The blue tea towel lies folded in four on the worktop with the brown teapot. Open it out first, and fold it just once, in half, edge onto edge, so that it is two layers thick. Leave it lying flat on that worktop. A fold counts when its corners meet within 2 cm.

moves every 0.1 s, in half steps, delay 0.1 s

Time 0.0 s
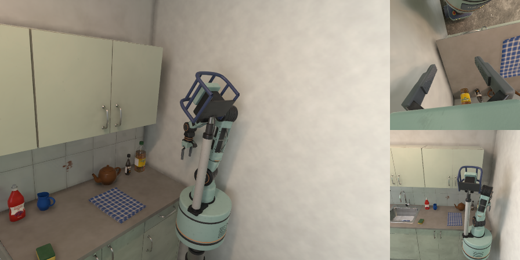C518 R507686660500600500440500420080e555577594

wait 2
Re513502509
Re522504514
Re528504519
Re530506520
Re532506521
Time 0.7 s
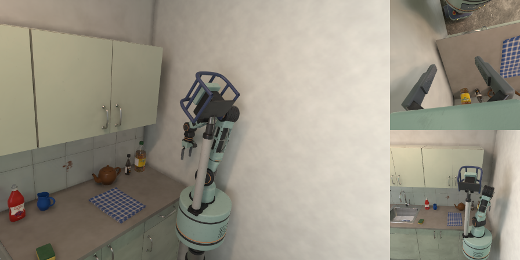C518 R507686660500600500440500420080e557577596

Re535508523
Re536508526
Re539510528
Re540512531
Re543514533
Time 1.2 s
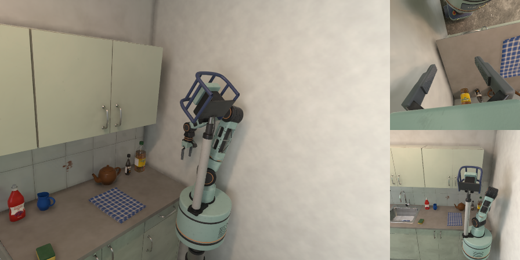C518 R507686660500600500440500420080e565579601

Re545516537
Re547520541
Re551522543
Re551526546
Re551530550
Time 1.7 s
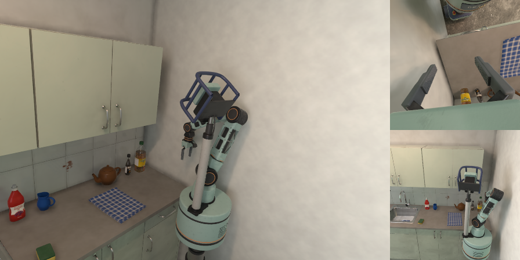C518 R507686660500600500440500420080e574583609

Re551532553
Re550536555
Re549540556
Re547544560
Re546546561
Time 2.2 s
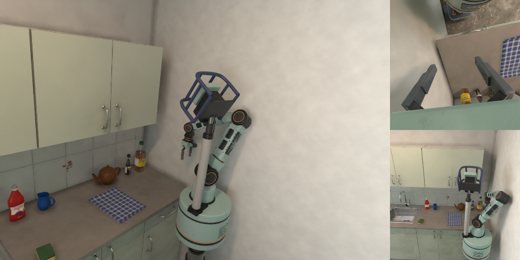C518 R507686660500600500440500420080e585590620

Re544550565
R504500505
R502500501500500500500
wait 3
R502506501
R502512501
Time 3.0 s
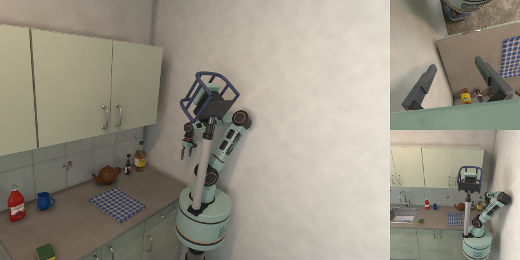C518 R507686659500600500440500420080e587591623

R502514501
R500508500
hold
hold
R500506500
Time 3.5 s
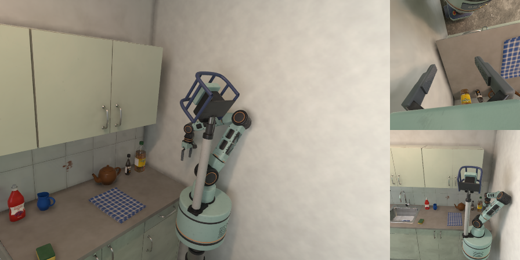C518 R508688660500600500440500420080e586591623

R500514500
R500514500
hold
hold
hold
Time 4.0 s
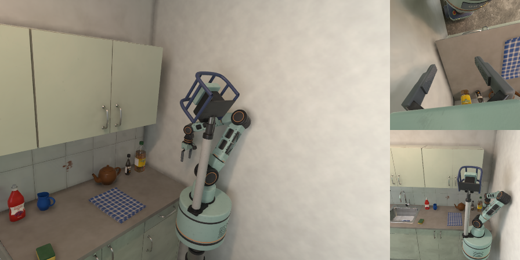C518 R508690660500600500440500420080e585591623

R500506500
R500514500e497502508
hold
hold
hold
hold
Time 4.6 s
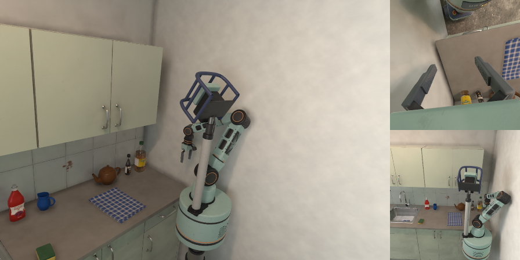C518 R507692660500600500440500420080e585591624

R502508501
R502514501
R500514500
R500508500
hold
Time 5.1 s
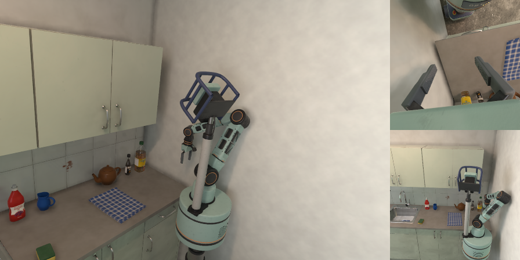C518 R508694660500600500440500420080e584591625

hold
hold
hold
Re489490491
Re469476470
Re453464452
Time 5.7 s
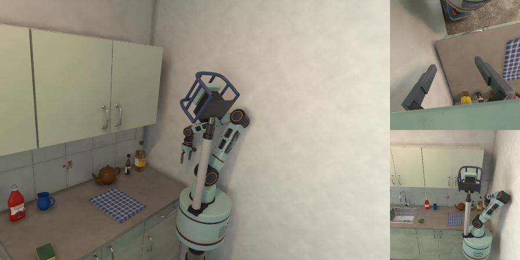C518 R508694660500600500440500420080e583590624

Re442460443
Re438462442
Re438466445
Re439472448
Re441476451
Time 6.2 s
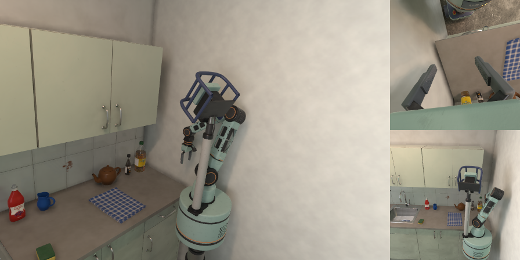C518 R508694660500600500440500420080e569581611

Re445480456
hold
hold
hold
hold
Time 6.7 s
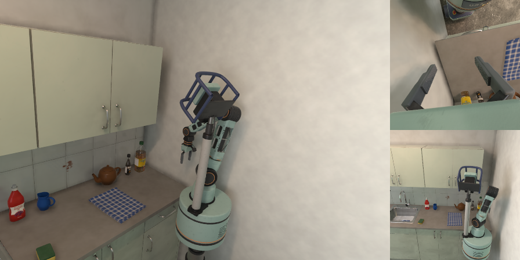C518 R508694660500600500440500420080e562579606

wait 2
R500498500
R494492498500502500500
R485484497499504502500
R476472496496506502500
R466460494496510502500
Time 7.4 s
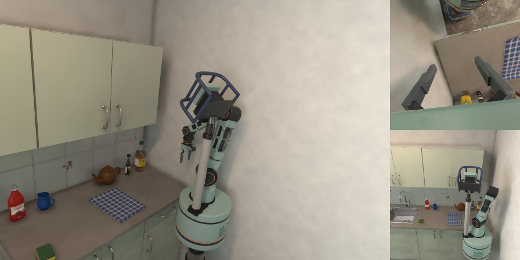C518 R506692659500600500438499421080e563579606

R456448487493512503500e511502505
R447434482492514504500e516504508
R438418474489514505500e523506513
R434404466488516507500e523508513
R429388451486518507500e526508515
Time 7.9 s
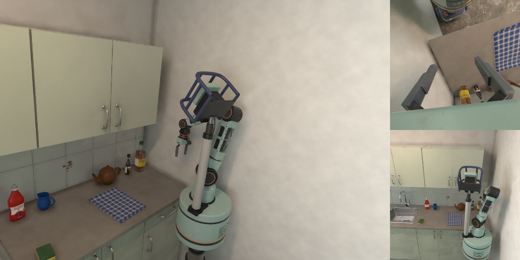C518 R496680656497600495432494427080e565580607

R429372437481518507500e527510518
R435354424479518506500e529512522
R445336409477516506500e530514524
R458320400475512505500e530514527
R476308398475508505500e526514529
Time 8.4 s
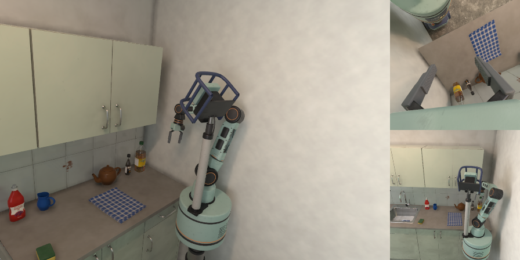C518 R482650642491598483424482438080e571582610

R490304410477504509500e522514532
R497308431484500513500e516512530
R501318462488498521500e507508529
R497328498497496529500e498506525
R487340534505496537500e490502519
